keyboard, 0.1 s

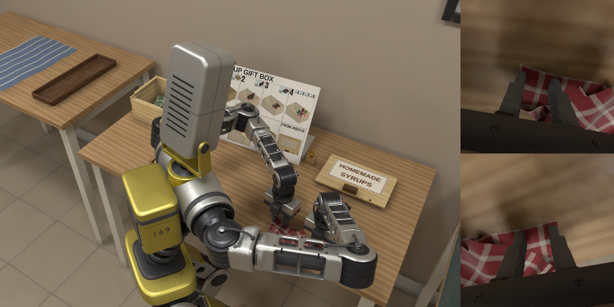R 279 1137 817, 0 100 0, 75 0 -66, 30. L 163 1137 919, 0 100 0, 75 0 -66, 30. Base. Camera 1150, 0 67 74, 100 0 0

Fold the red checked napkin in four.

L> x1
